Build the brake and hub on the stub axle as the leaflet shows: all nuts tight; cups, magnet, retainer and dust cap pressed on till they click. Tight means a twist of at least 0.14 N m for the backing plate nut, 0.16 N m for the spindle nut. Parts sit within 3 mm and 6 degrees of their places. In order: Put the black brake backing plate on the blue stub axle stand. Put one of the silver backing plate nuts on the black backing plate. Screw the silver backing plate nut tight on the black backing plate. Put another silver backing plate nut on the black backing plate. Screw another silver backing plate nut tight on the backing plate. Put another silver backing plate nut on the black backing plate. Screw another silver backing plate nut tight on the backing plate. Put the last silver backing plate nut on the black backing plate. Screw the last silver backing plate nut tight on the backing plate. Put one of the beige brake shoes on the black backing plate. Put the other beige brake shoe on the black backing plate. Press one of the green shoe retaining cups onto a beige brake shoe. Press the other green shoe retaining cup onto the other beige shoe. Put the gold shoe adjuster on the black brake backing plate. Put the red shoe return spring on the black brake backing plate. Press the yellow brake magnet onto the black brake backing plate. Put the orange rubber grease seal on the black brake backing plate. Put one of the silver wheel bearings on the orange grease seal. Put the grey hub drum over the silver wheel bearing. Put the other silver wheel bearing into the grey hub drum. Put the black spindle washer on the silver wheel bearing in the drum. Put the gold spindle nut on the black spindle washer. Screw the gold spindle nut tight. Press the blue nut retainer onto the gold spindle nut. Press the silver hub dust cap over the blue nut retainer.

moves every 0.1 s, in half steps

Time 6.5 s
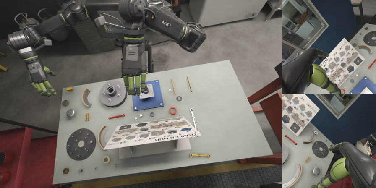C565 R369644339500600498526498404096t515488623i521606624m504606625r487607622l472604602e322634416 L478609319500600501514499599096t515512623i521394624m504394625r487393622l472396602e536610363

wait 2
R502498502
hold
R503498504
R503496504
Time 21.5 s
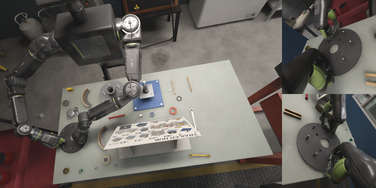C565 R345720279500600500593500462000t518539606i519556608m506544563r490541557l479541551e298656355 L381720285500600500577500564003t518466606i519443609m506455562r490457556l478458551e469658331

R502476502t500506496 L504476502t501490494i502511493
R502468502t500508495i501491494r499502499 L502470502t501489493i502513492
R502464502t501509494i502489493 L502466504t501487493i501514491
R502464502t501511493i502488492 L502462504t501486492i500516489
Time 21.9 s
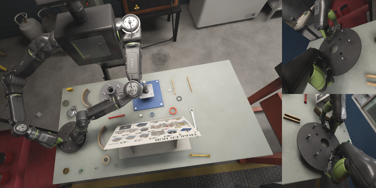C565 R345715279500600500593500462000t518539606i519556608m506545562r490543556l478542551e297654355 L381715285500600500577500564002t517466606i520443609m506455562r490457556l478458551e470656330

R502466502t501513492i503487491 L504466502t502484491i502517488
R502476502t502514491i503485490 L502476502
Rt501515490i502485489
hold
hold
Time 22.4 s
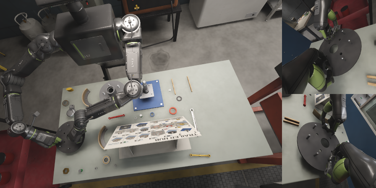C565 R345712279500600500593500462000t517540606i519556608m506545562r490543556l478542551e297653355 L381711285500600500577500564002t517466606i519443609m506455562r490457556l478458551e471654330

R505476505 L505478505
R511456507 L513458506
R529438512500506500500 L530438506500506500500
R546432520500512500500 L548432506500512500500e546462489
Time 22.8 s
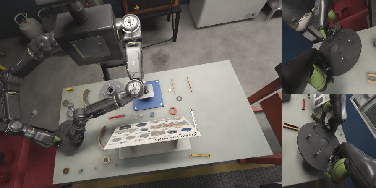C565 R347704280500600500592500461000t517540606i519556608m506545562r490543556l478542551e295650356 L384704285500600500578500563002t517466606i519443609m506455562r490457556l478458551e475651329

R557432527500516500500 L560432505500516500500
R563438530500520498500 L564440506500520500500
R565442530500520498500 L564444506500520500500
R565444530500520498500 L564444506500520500500
